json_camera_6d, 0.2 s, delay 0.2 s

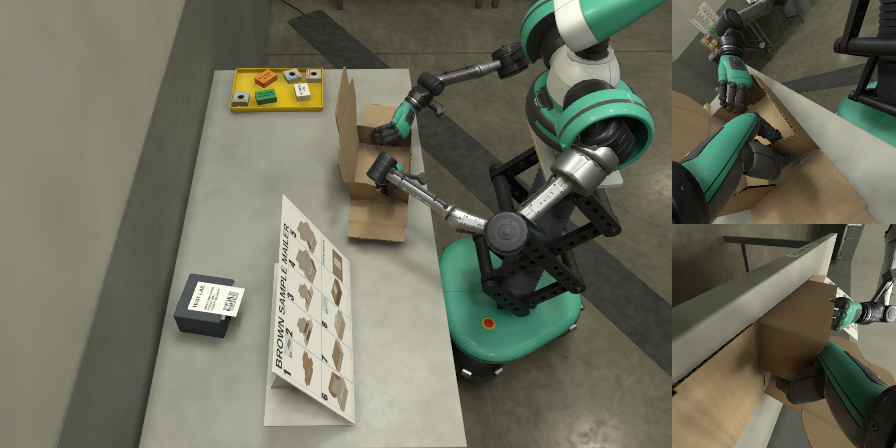R 126 -256 1729, -82 31 48, -1 84 -55, 0, tips 14 41 123, 20 54 126, 1 50 125, -13 48 121, -27 49 109. L 157 -87 1601, 1 63 78, -29 75 -60, 0, tips 13 -44 121, 22 -53 127, 8 -58 128, -12 -45 121, -27 -49 109. Base. Camera 1208, 0 -63 -77
{"right": {"position": [0.126, -0.256, 1.729], "rotation": [0.570, 0.454, 0.685, -0.006, 0.835, -0.550], "gripper": 0.000, "thumb": [0.014, 0.041, 0.123], "index": [0.020, 0.054, 0.126], "middle": [0.001, 0.050, 0.125], "ring": [-0.013, 0.048, 0.121], "little": [-0.027, 0.049, 0.109]}, "left": {"position": [0.157, -0.087, 1.601], "rotation": [0.957, 0.220, -0.187, -0.288, 0.747, -0.599], "gripper": 0.000, "thumb": [0.013, -0.044, 0.121], "index": [0.022, -0.053, 0.127], "middle": [0.008, -0.058, 0.128], "ring": [-0.012, -0.045, 0.121], "little": [-0.027, -0.049, 0.109]}, "base": [0.000, 0.000, 0.000]}

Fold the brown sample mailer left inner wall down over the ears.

{"right": {"position": [0.132, -0.246, 1.739], "rotation": [0.619, 0.440, 0.651, 0.001, 0.828, -0.560], "gripper": 0.000, "thumb": [0.021, 0.079, 0.100], "index": [0.019, 0.032, 0.113], "middle": [0.005, 0.038, 0.118], "ring": [-0.012, 0.043, 0.119], "little": [-0.027, 0.049, 0.109]}, "left": {"position": [0.159, -0.081, 1.602], "rotation": [0.956, 0.225, -0.190, -0.295, 0.738, -0.607], "gripper": 0.000, "thumb": [0.012, -0.042, 0.122], "index": [0.022, -0.058, 0.127], "middle": [0.008, -0.061, 0.128], "ring": [-0.012, -0.048, 0.121], "little": [-0.027, -0.051, 0.109]}, "base": [0.000, 0.000, 0.000]}
